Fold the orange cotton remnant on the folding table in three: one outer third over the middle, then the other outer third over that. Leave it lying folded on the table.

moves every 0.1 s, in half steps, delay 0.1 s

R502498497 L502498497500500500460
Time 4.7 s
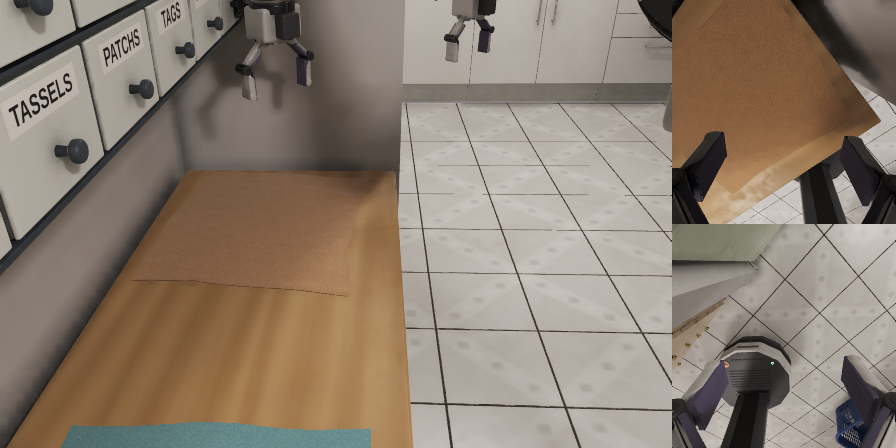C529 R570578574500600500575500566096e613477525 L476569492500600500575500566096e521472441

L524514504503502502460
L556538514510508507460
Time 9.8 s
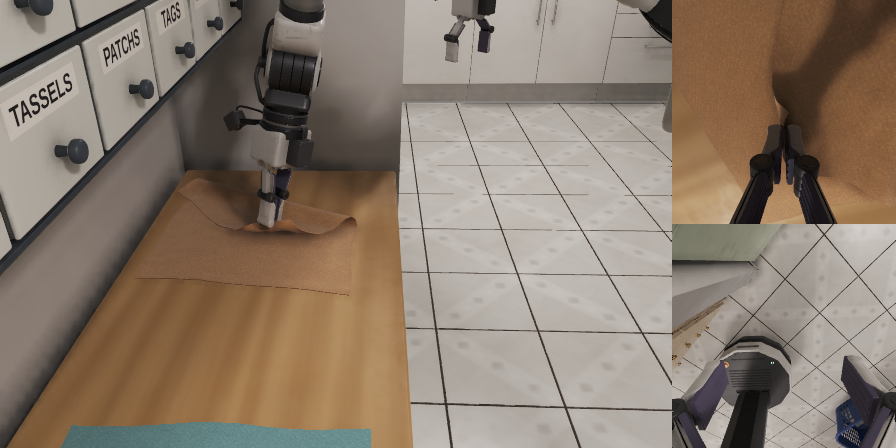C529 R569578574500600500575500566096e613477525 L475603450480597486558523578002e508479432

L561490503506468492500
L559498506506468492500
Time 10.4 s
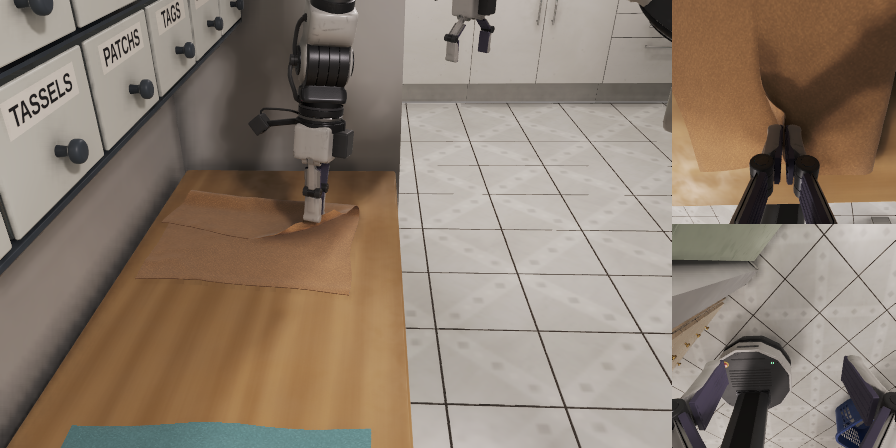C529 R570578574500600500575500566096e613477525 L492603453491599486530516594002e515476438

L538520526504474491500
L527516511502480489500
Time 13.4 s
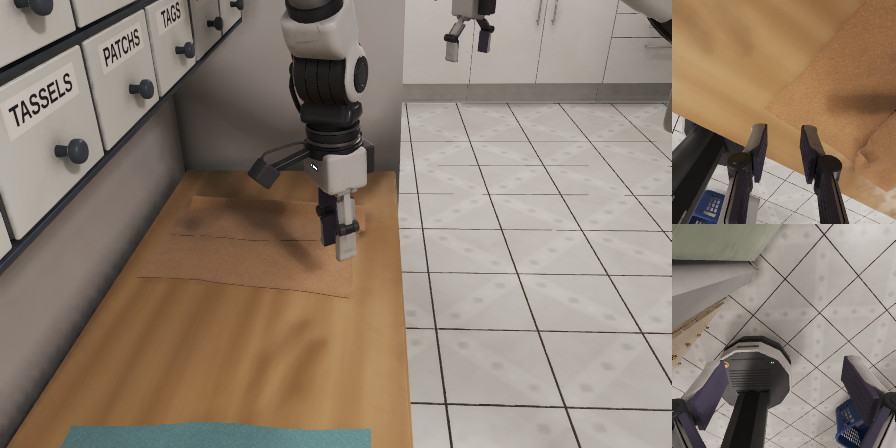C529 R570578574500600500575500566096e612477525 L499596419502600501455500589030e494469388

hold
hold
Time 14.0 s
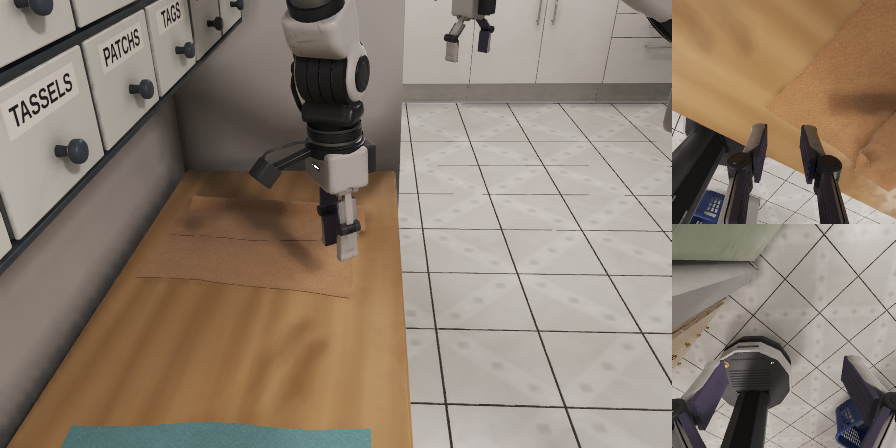C529 R569578574500600500575500566096e612477525 L500595419502600501455500589030e494469388

hold
L502536497
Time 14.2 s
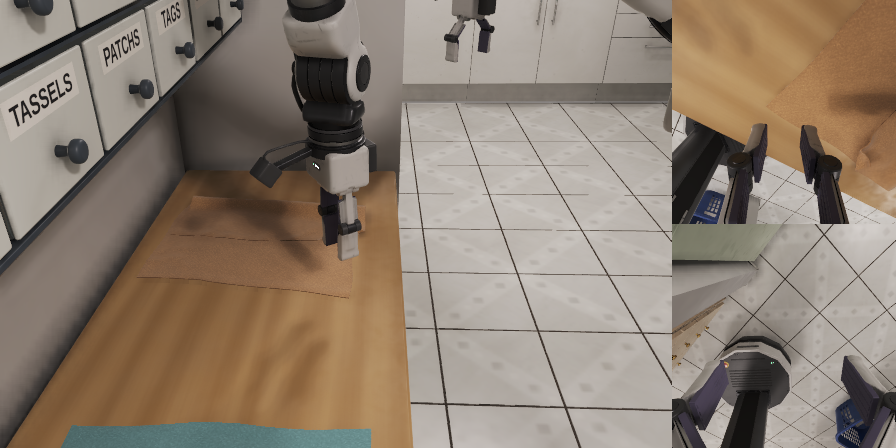C529 R570578574500600500575500566096e612477525 L500595419502600501455500589030e494469387

L502570497
L502572497
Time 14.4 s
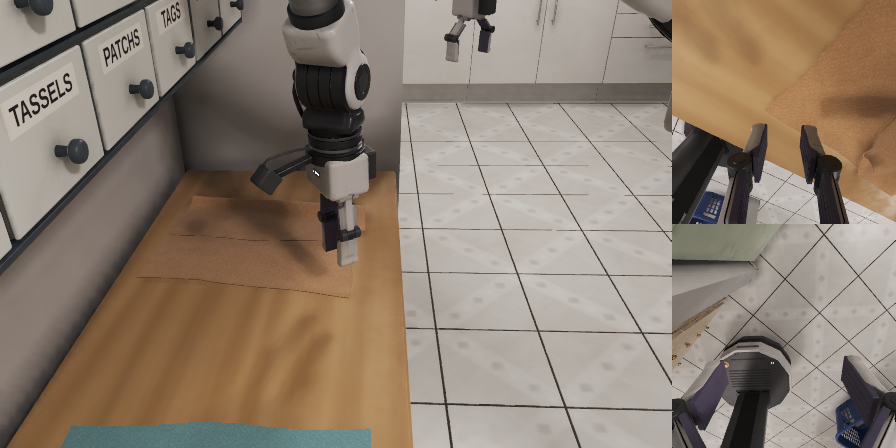C529 R570577574500600500575500566096e612477525 L500600418502600501455500589030e494470389

L503550499
L504532498
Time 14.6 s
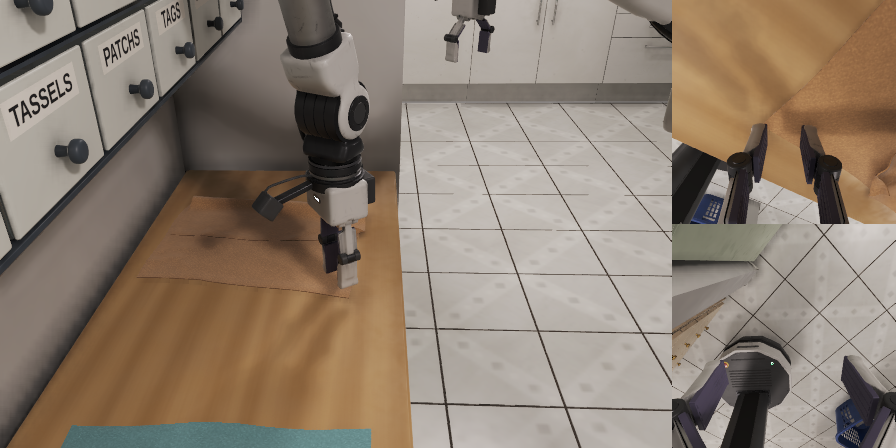C529 R569578574500600500575500566096e613477525 L499607419502600500455501589030e492477395

L504520498502500501488
L502510504
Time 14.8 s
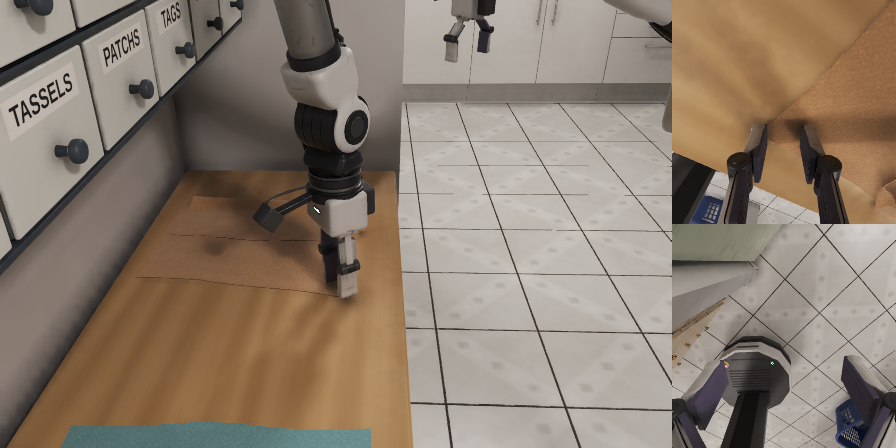C529 R569578574500600500575500566096e612477525 L500610418502600501455500589030e491480398

L499502509500498500478
L497502512
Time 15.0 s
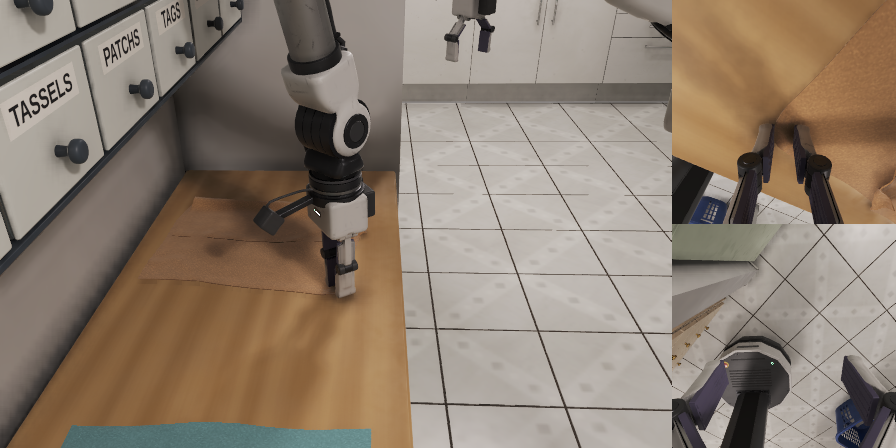C529 R570577573500600500575500566096e613477525 L499611419502600501455500589015e491480399

L495502514
L498502511500502500495
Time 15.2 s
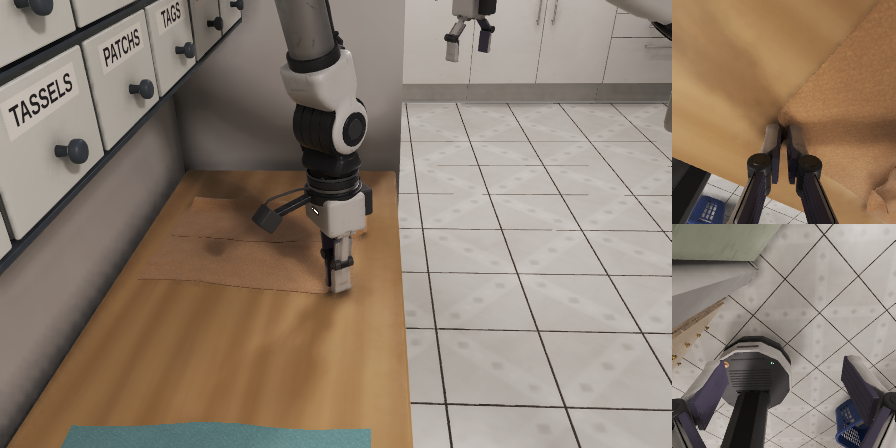C529 R570578574500600500575500566096e612477525 L499611420502600501454500589006e492480401

L498500506
L501500503
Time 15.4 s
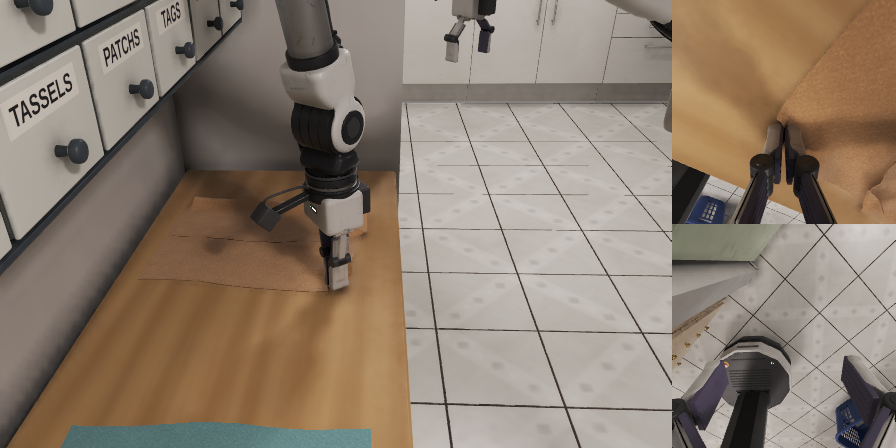C529 R570578574500600500575500566096e612477525 L498611421502600500455501589002e492480402

hold
hold
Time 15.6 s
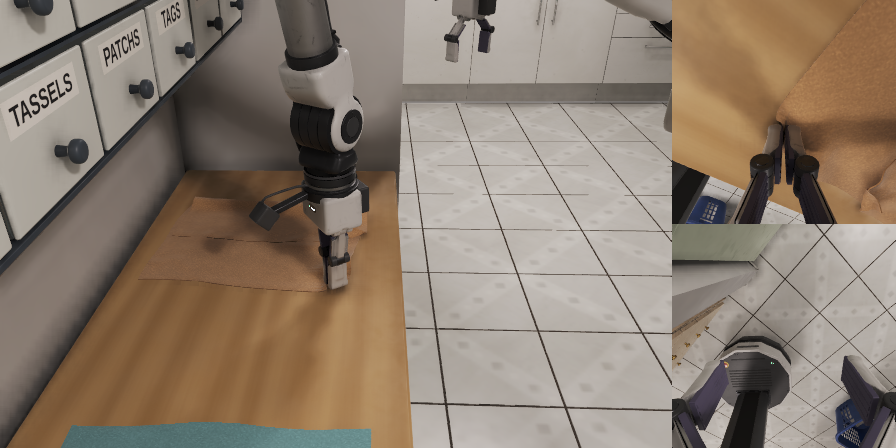C529 R570578574500600500575500566096e612477525 L498611422502600500455501589002e492480403

hold
L501476510
L497454522501500503500
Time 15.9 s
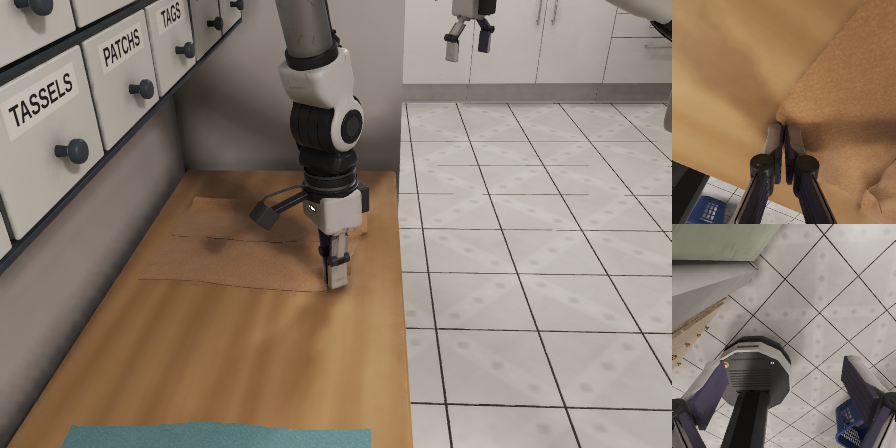C529 R570578574500600500575500566096e612477525 L498611422502600500455501589002e492480403

L496444538499500504500
L493454553497500508500
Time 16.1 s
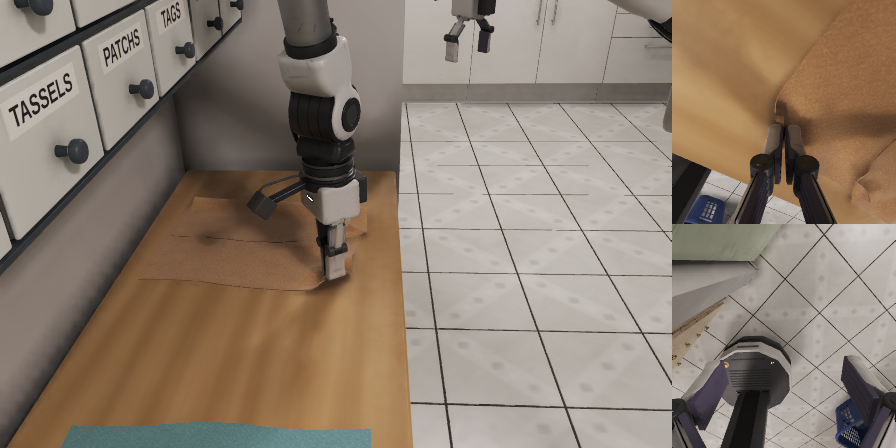C529 R569578574500600500575500566096e613477525 L497607424501600501455500589002e494476403

L486474570496504509500
L480496583496510509500
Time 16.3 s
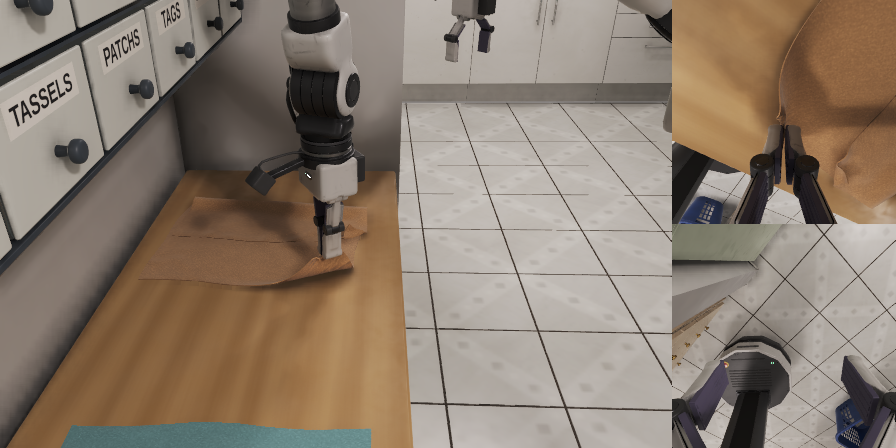C529 R570577573500600500575500566096e612477525 L496602429499600500455500589002e498471408

L478506589497514508500
L478508589497514508500
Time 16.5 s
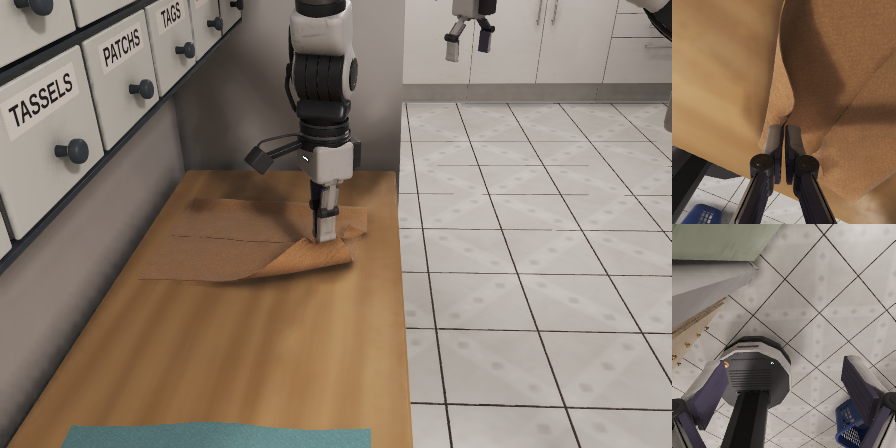C529 R570578574500600500575500566096e612477525 L494601438496600497458501591002e504471419

L478508589499514509500
L480508588497514508500
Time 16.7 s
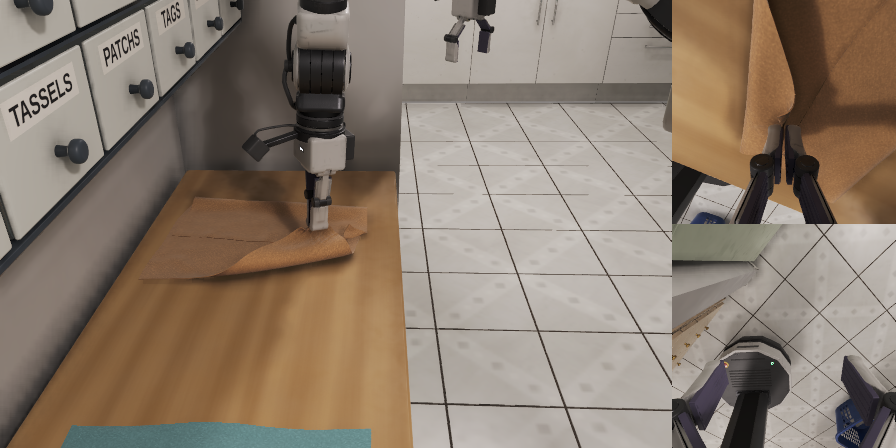C529 R570578574500600500575500566096e612477525 L491602447493600496462501593002e509472428

L480504588496514509500
L477500588496514509500
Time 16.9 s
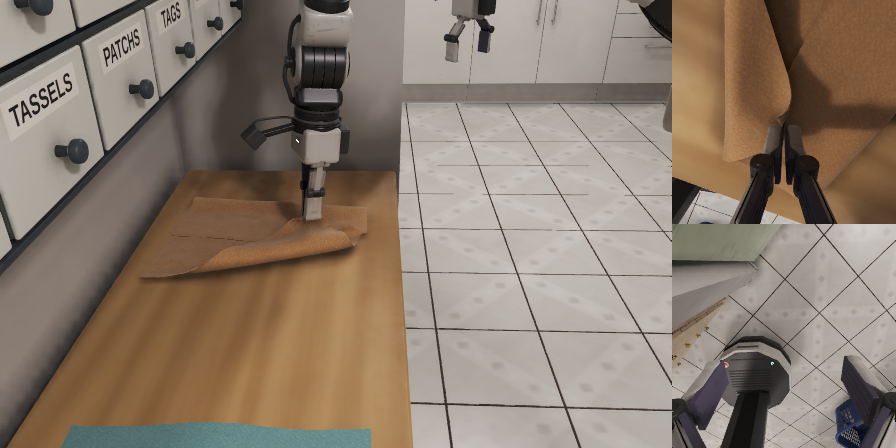C529 R570578574500600500575500566096e613477525 L489603456490599495467501594002e513475436

L477498588496514509500
L477498588497514508500
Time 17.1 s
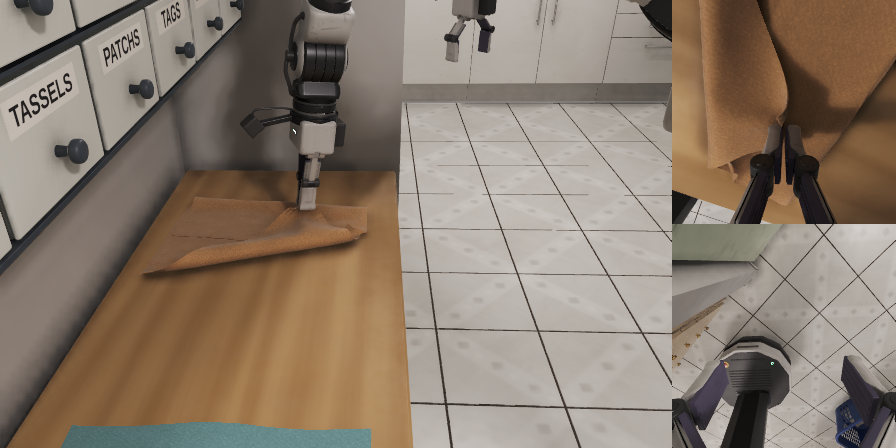C529 R570578574500600500575500566096e613477525 L486603465487599494471502596002e517478442

L477498588494514508500
L482498580496516507500
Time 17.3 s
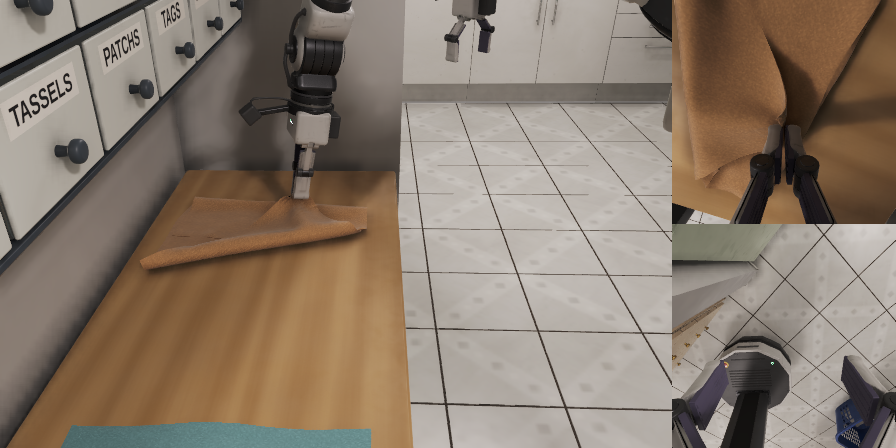C529 R570578574500600500575500566096e613477525 L484603475484598493476503597002e520482446

L511492544497522501500
L541488504499528494500
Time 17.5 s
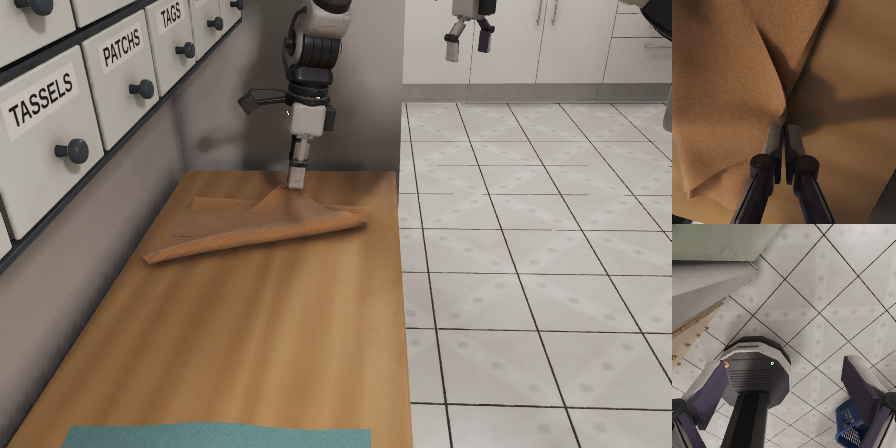C529 R570578574500600500575500566096e613477525 L482603483481598491481505598002e523487450

L557486476499530490500
L558490467501530488500
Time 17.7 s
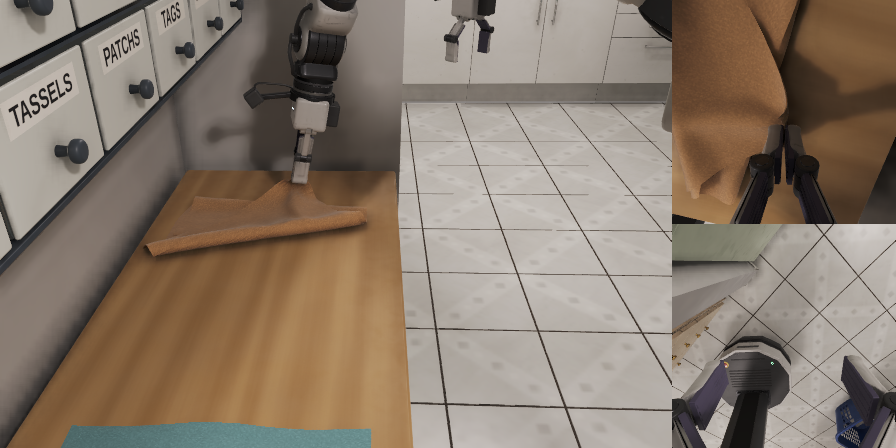C529 R570578574500600500575500566096e613477525 L485602485482598492490506599002e525485451

L555498465501530488500
L551508464499530487500
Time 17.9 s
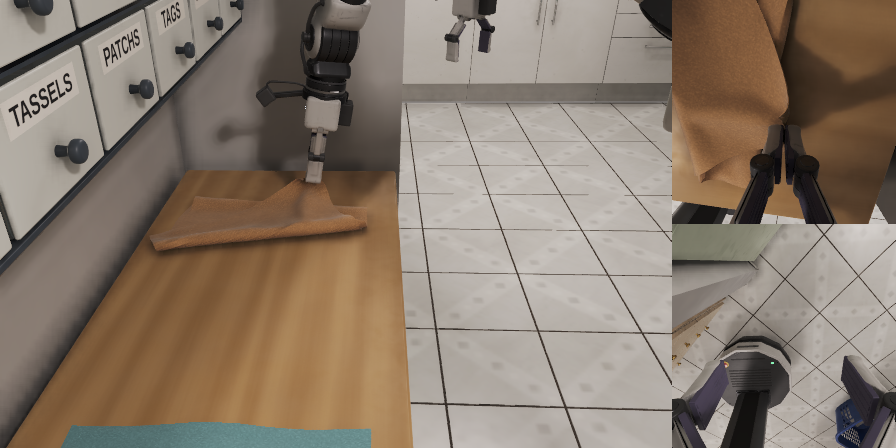C529 R570577574500600500575500566096e613477525 L491601482485599494501506600002e527481451

L547514459499532487500
L545520455501532488500
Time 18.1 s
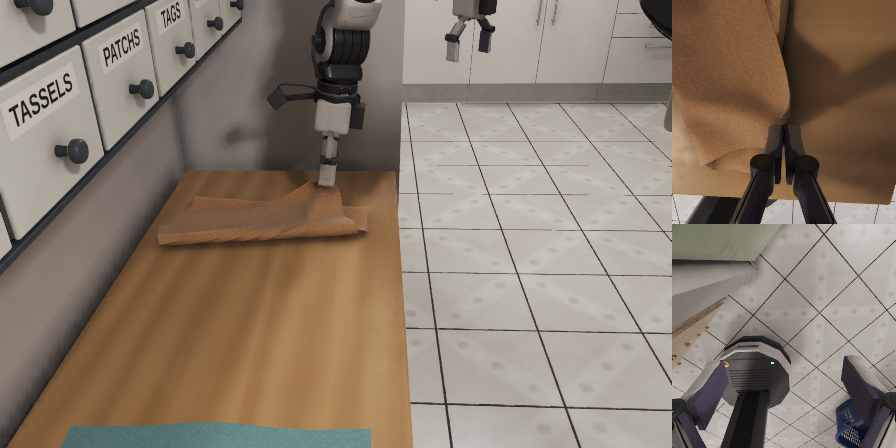C529 R570578574500600500575500566096e613477525 L497602479488599496512506599002e529479451

L538520451502528489500
L529520454502524489500
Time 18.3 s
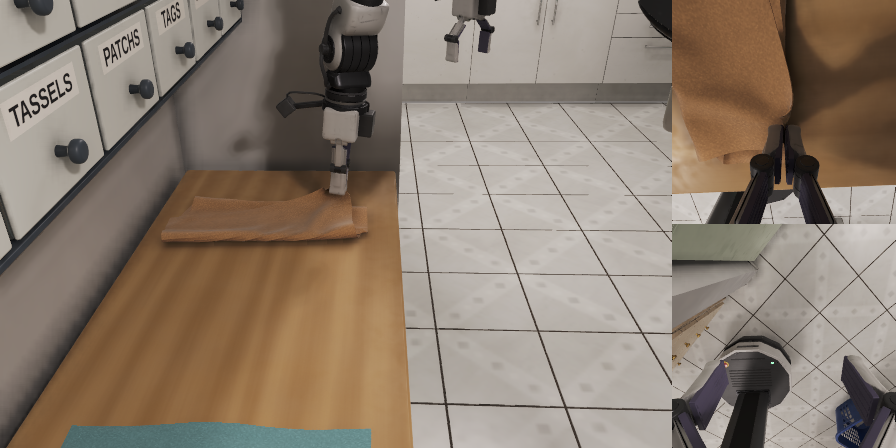C529 R570578574500600500575500566096e613477525 L501604475491600497523505597002e528478450

L520516475502518489500
L514514497504510491500
